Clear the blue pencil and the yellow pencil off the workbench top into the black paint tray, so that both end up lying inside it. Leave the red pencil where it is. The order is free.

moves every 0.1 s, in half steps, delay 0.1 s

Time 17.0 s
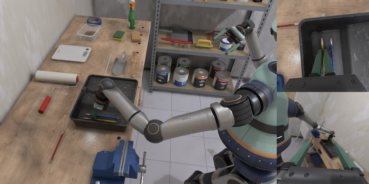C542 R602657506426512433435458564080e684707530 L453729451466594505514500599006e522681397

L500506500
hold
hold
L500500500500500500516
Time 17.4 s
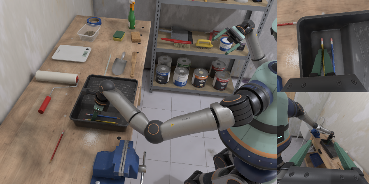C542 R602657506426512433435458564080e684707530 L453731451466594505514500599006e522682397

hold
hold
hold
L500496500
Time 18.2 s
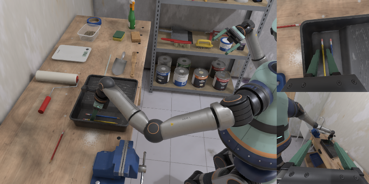C542 R602657506426512433435458564080e684707530 L453725451466594505514500599022e522681397

L508410498
L515404493
L529406490
L539412488
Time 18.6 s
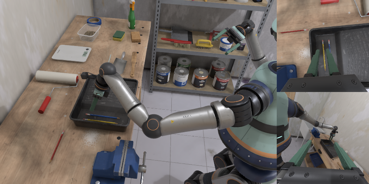C542 R602657506426512433435458564080e684707530 L455705450465594505514500599022e520674396

L545426485
L544444483
L535460488
L525474492e500482484
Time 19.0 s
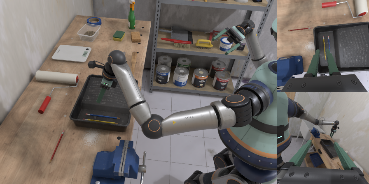C542 R602657506426512433435458564080e684707530 L465690447465594505514500599022e519670392

hold
L503498498
hold
hold
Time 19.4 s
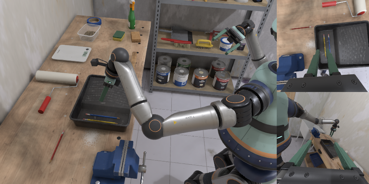C542 R602657506426512433435458564080e684707530 L467688446466594505514500599022e519667390

hold
hold
hold
hold
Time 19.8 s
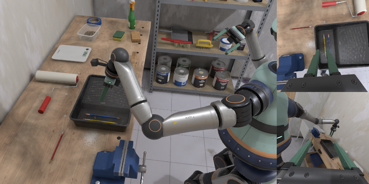C542 R602657506426512433435458564080e684707530 L467688446466594505514500599022e519667390

hold
hold
hold
hold
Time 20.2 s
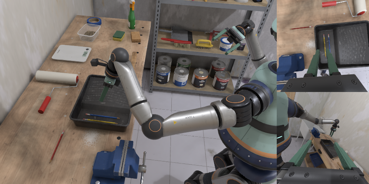C542 R602657506426512433435458564080e684707530 L467688446466594505514500599022e519667390

done
